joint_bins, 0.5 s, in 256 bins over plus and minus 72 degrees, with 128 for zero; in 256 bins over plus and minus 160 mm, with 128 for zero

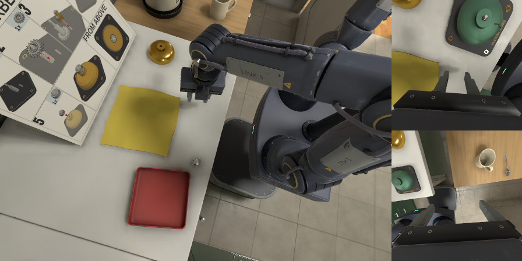R joints 11 -3 19 94 -19 91 8, 354 -271 197, 0 0 -100, 0 -100 0, 110. L joints -52 27 -36 103 -4 61 127, 414 99 48, 0 0 -100, -95 -30 0, 38. Torso joints 454. Base. Camera 384 379 598, 0 -31 -95, -93 -34 11

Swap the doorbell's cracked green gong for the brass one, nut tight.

128 128 128 128 128 128 128 255 117 137 134 108 134 144 143 139 128 128 128 128
